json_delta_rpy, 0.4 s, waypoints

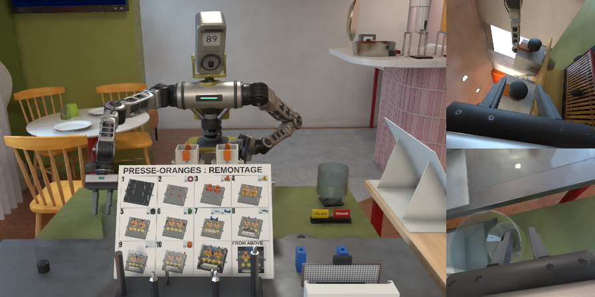R 698 -330 146, 53 0 -85, -1 -100 0, 31. L 259 89 207, 64 -75 13, 0 -17 -98, 55. Base. Camera 1909 116 762, -95 -3 -31, -3 100 -2

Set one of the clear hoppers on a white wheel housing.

{"right": {"position": {"x": -0.8, "y": -1.2, "z": -5.6}, "rotation": {"roll": -0.1, "pitch": -0.1, "yaw": 0.0}, "grip": 0.00}, "left": {"position": {"x": -2.2, "y": 0.5, "z": 0.0}, "rotation": {"roll": 0.0, "pitch": 0.0, "yaw": -0.1}}, "base": {"forward": 0.1, "left": 0.0, "turn_left": 0.0}}
